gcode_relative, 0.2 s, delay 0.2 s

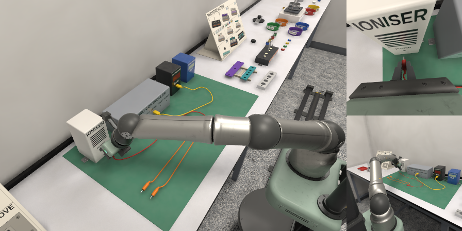R 665 465 859, 52 9 -85, 1 -99 -11, 11. Base. Camera 177 762 1525, 42 -61 -68, -82 -57 0

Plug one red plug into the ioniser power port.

G91 G1 X8.3 Y-1.9 Z-0.6 A0.0 B0.0 C0.0 S0.0
